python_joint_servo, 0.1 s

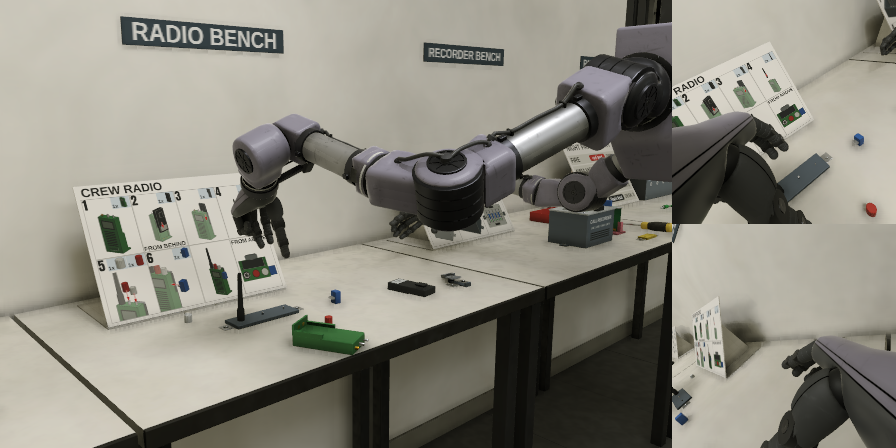R joints 44 -5 55 57 -71 1, 667 -6 905, -27 82 -50, 95 31 0, 96, tips 15 -12 123, 26 105 124, 5 106 125, -16 106 122, -40 102 103. L joints 17 65 85 87 -71 -13, 505 554 971, -3 -26 -96, -98 21 -2, 81, tips 15 2 125, 25 -94 126, 5 -94 126, -11 -40 66, -27 -37 60. Torso joints 421. Base. Camera -443 1210 1229, 75 -64 -19, -65 -76 -1
right.servo_j([0.776, -0.087, 0.964, 0.998, -1.237, 0.023])
right.gripper.move(0.096)
right.move_thumb(0.015, -0.012, 0.123)
right.move_index(0.026, 0.105, 0.124)
right.move_middle(0.005, 0.106, 0.125)
right.move_ring(-0.016, 0.106, 0.122)
right.move_little(-0.040, 0.102, 0.103)
left.servo_j([0.291, 1.129, 1.491, 1.518, -1.239, -0.218])
left.gripper.move(0.081)
left.move_thumb(0.015, 0.002, 0.125)
left.move_index(0.025, -0.094, 0.126)
left.move_middle(0.005, -0.094, 0.126)
left.move_ring(-0.011, -0.040, 0.066)
left.move_little(-0.027, -0.037, 0.060)
torso.move(0.421)
base.move(0.000, 0.000, 0.000)

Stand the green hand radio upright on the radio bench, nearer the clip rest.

left.servo_j([0.243, 1.149, 1.464, 1.617, -1.222, -0.550])
left.gripper.move(0.085)
left.move_thumb(0.015, 0.004, 0.125)
left.move_index(0.025, -0.096, 0.126)
left.move_middle(0.005, -0.097, 0.126)
left.move_ring(-0.011, -0.040, 0.067)
